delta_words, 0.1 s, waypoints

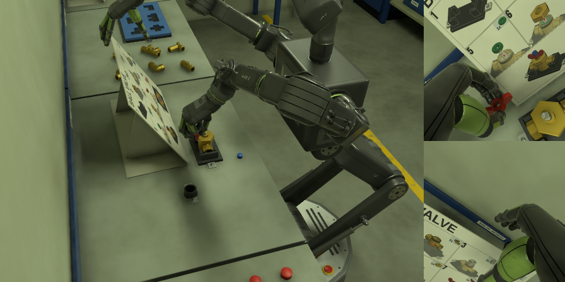R -255 595 1140, 0 100 0, -96 0 -28, 96, tips 15 -12 123, 21 106 124, 4 106 125, -13 107 122, -28 104 102. L -52 806 959, 0 100 0, 98 0 20, 15, tips 16 -34 123, 24 -65 125, 6 -64 124, -10 -42 56, -22 -42 51. Base. Camera 928, -1 66 75, 100 1 0

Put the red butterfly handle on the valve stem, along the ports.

R away 1 tipaway 0t500500500 L right 21 up 2 away 44 tipaway 0 close 14t501493498i500504499m500503499r500501501l501500500 B500500500
